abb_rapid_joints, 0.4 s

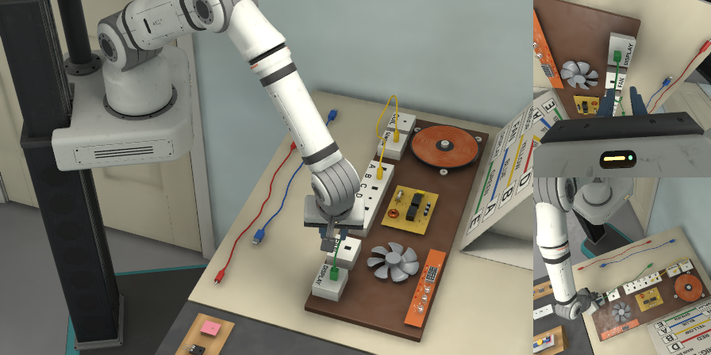R joints 53 50 88 17 58 37, 433 -407 152, 5 36 -93, -98 19 2, 27. Torso joints 614. Base. Camera 226 -1627 1399, 5 75 -66, 99 -10 -4
MoveAbsJ [53.4,50.2,88.0,17.4,58.4,36.5], vmax, fine, tool0;
g_MoveTo 26.9;
Set_torso [614.3];
Set_base [0.0,0.0,0.0];

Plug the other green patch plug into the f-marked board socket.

MoveAbsJ [42.2,42.4,101.8,-1.5,41.0,39.1], vmax, fine, tool0;
Set_base [-0.2,0.0,0.0];
